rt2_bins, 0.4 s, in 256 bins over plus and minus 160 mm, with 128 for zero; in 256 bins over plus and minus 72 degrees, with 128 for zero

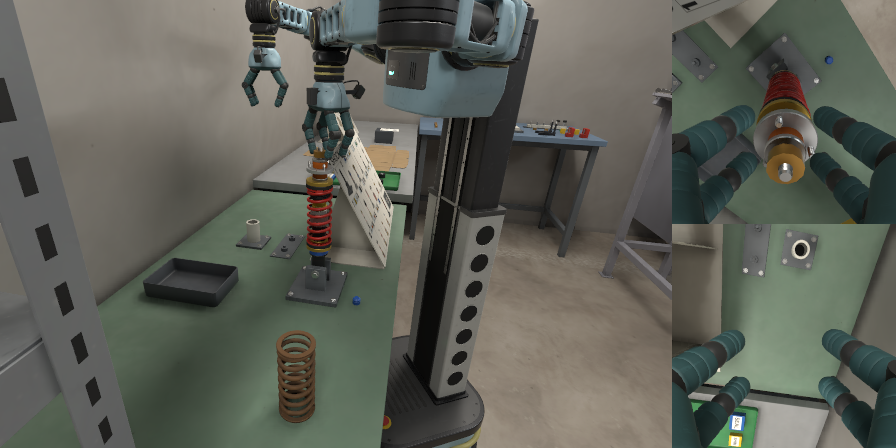R 396 -265 399, 0 0 -100, 94 -33 0, 50, tips 19 -33 131, 19 33 131, -19 33 131, -19 -33 131. L 320 75 337, 0 0 -100, -34 94 0, 37, tips 18 27 131, 19 -27 131, -19 -27 131, -19 27 131. Base. Camera 550 828 511, -29 -87 -40, -95 31 3

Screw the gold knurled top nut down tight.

0 128 128 128 128 128 128 141 128 128 128 128 128 128 128 128 128 128 128 128 136 121 129 128 128 200 169 128 128 128 128 128 128 128 128 128 128 128 128 128 128 128
